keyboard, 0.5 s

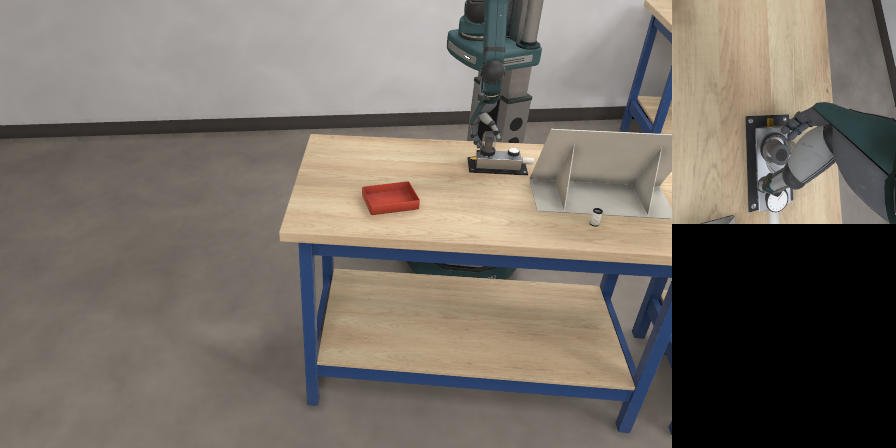R 514 999 1904, 38 80 -47, -51 60 62, 75, tips 15 2 124, 21 92 125, 4 91 125. Base. Camera 1960, 0 58 82, 100 1 0

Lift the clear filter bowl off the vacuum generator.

> d1 w1 e27
